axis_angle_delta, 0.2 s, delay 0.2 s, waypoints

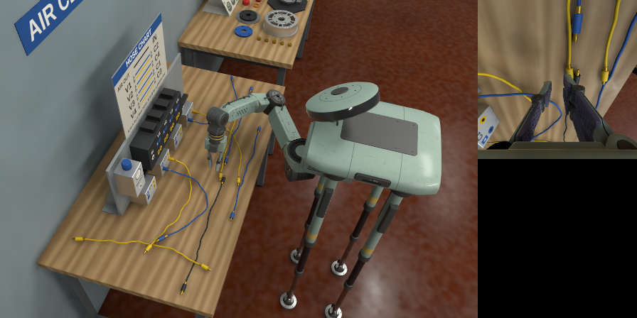R 586 40 76, -1 21 -98, -100 -6 0, 21. Base. Camera 216 1169 1528, 15 -63 -76, -96 -28 4

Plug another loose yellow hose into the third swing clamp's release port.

position: -2.4 -0.9 -0.4; rotation: -0.01 0.00 1.00 7.4
base: 0.0 -0.1 0.0
